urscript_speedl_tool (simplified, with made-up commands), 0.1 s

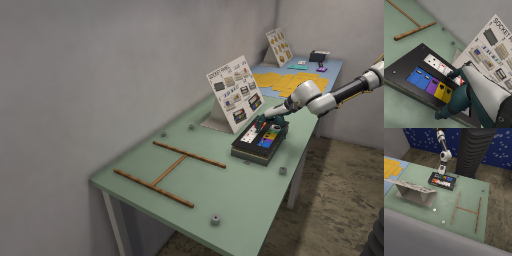R 304 534 899, -2 100 2, -83 -3 55, 95, tips 15 -8 124, 24 100 126, 6 103 125, -10 40 66, -22 39 59. Base. Camera 599, -2 48 87, 100 4 0

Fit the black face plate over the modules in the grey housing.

speedl(in_tool([0.009, 0.000, -0.031, 0.00, 0.00, 0.00]), a=5)
rq_move(4)
set_thumb([0.000, 0.000, 0.000])
set_index([0.000, 0.000, 0.000])
set_middle([0.000, 0.000, 0.000])
set_ring([0.000, 0.000, 0.000])
set_little([0.000, 0.000, 0.000])
set_base([0.000, 0.000, 0.00])
